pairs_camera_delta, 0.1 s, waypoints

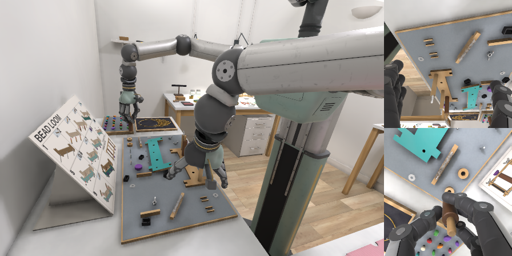R -310 -44 920, -8 93 37, -52 27 -81, 17, tips 0 -16 144, 23 1 145, 0 19 147, -23 -1 145. L 15 133 507, -12 69 71, -99 -5 -11, 126, tips 0 76 145, 23 -74 147, 0 -74 147, -23 -74 147. Camera 456, 9 -93 -37

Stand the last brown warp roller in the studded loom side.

R: position x=+14 y=-6 z=-11 rotation rx=+0.0 ry=+0.0 rz=-0.1 grip=-15 thumb thumb_x=+0 thumb_y=+5 thumb_z=-2 index index_x=+0 index_y=+0 index_z=+0 middle middle_x=+0 middle_y=-8 middle_z=-3 ring ring_x=+0 ring_y=-1 ring_z=+0 | L: position x=+0 y=+0 z=-1
